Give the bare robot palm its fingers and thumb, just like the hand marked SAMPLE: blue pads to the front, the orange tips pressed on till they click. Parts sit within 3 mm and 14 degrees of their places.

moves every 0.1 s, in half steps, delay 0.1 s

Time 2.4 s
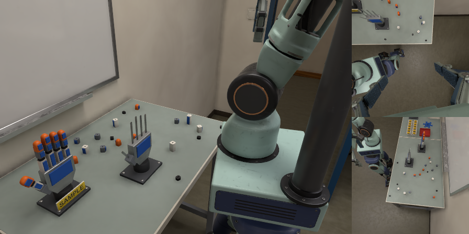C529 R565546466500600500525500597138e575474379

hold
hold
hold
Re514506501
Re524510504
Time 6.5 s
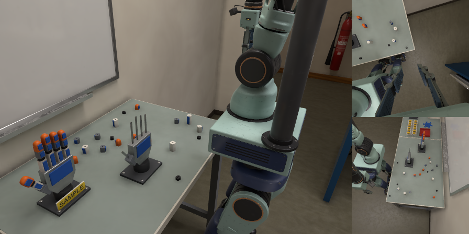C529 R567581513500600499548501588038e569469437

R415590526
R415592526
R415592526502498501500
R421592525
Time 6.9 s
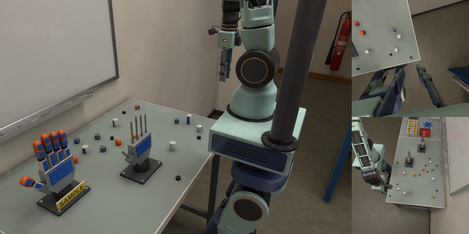C529 R548600519501600499547501588039e538473454

R419594524
R418592523
R416594521503498502500
R419594521
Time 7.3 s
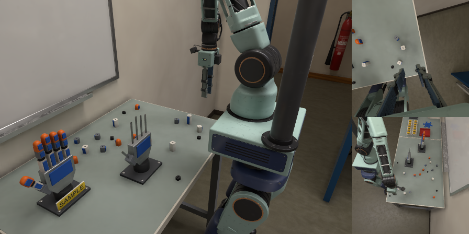C529 R531621524501600499546500589039e520484468

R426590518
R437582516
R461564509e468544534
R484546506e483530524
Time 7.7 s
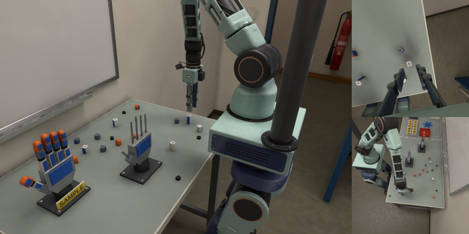C529 R518639527501600499546500589039e510496478

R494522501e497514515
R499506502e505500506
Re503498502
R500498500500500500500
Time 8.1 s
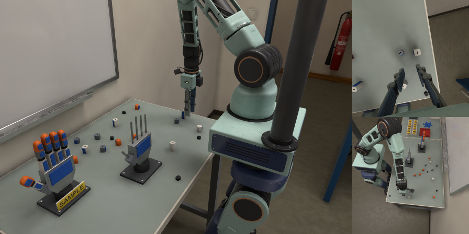C529 R518642527500600500546500589039e509498480

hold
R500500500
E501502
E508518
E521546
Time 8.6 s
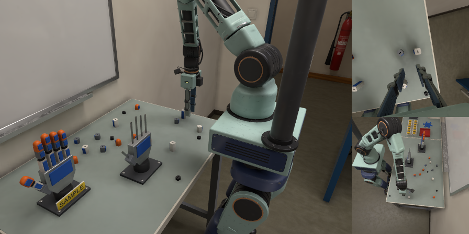C529 R518642527500600500546500589039e509498480

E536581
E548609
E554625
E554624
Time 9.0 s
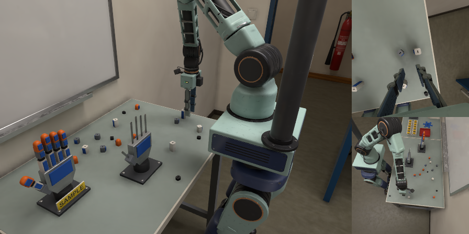C529 R518642527500600500546500589039e509498480

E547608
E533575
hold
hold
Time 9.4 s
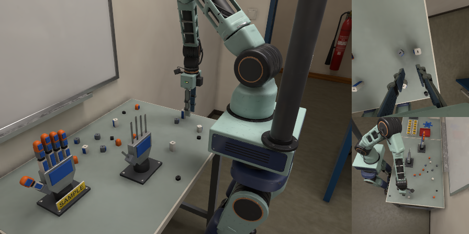C529 R518642527500600500546500589039e509498480

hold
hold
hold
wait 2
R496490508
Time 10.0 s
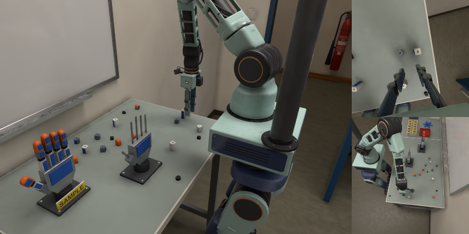C529 R518642527500600500546500589039e509498480

R491480518500502500500
R481476537500504500500
R475480553500506500500
R472496555
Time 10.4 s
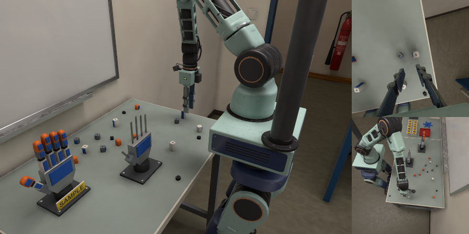C529 R515637533500600500548500588039e507499479

R476510547500504500500
R487522528
R495524511
R501516502
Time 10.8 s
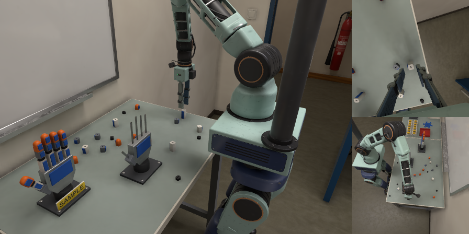C529 R511639541500600499550500587039e505504482

hold
hold
hold
R497516499
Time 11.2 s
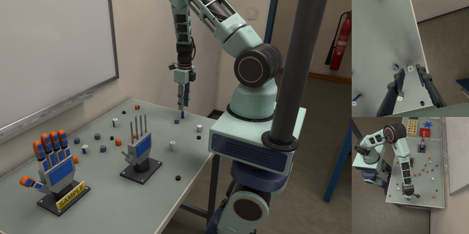C529 R511641541500600500550500587039e505505484

R497534499
R500540500
R502534499
R502518499
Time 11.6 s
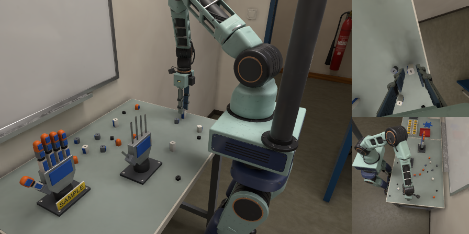C529 R511648541500600500550500587039e504509487

R500506500
hold
hold
R500500500500500500461
